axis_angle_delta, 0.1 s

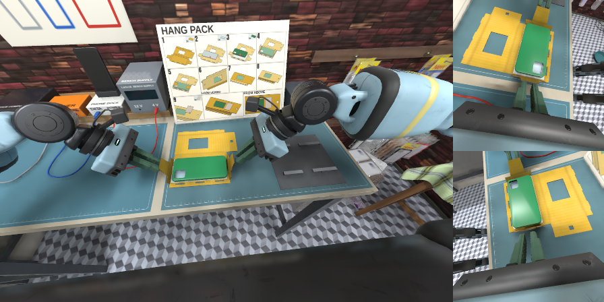R 446 -73 51, 1 60 -80, 100 -2 0, 10. L 450 159 41, -1 -62 -78, -100 2 0, 10. Base. Head -6 52. Camera 207 -8 388, 61 -7 -79, -11 -99 0

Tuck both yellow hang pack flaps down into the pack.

right position: 0.1 0.5 -0.9; rotation: 0.98 0.17 -0.04 1.1
left position: 0.0 0.0 0.0
base: 0.0 0.0 0.0
